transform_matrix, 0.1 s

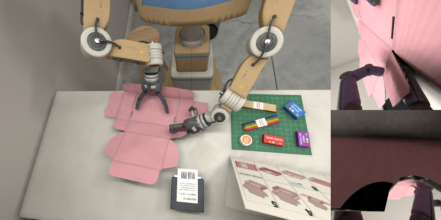R 390 -178 818, 67 -7 -74, 10 99 0, 126, tips 0 -76 145, 0 74 147. L 510 -78 821, 28 -83 -47, 6 51 -86, 0, tips 0 1 147, 0 -11 108. Base. Camera 659 20 1573, -33 -16 -93, -8 99 -15
right matrix: -0.733 0.104 0.672 0.390 0.080 0.995 -0.067 -0.178 -0.675 0.004 -0.738 0.818; gripper: 0.126; thumb: 0.000 -0.076 0.145; index: 0.000 0.074 0.147
left matrix: -0.958 0.055 0.281 0.510 -0.216 0.506 -0.835 -0.078 -0.189 -0.861 -0.473 0.821; gripper: 0.000; thumb: 0.000 0.001 0.147; index: 0.000 -0.011 0.108
base: 0.000 0.000 0.000

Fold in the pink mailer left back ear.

right matrix: -0.740 0.107 0.664 0.389 0.078 0.994 -0.073 -0.179 -0.668 -0.002 -0.744 0.813; thumb: 0.000 -0.073 0.147; index: 0.000 0.075 0.146
left matrix: -0.958 0.053 0.281 0.510 -0.217 0.504 -0.836 -0.077 -0.186 -0.862 -0.471 0.821; thumb: 0.000 -0.004 0.144
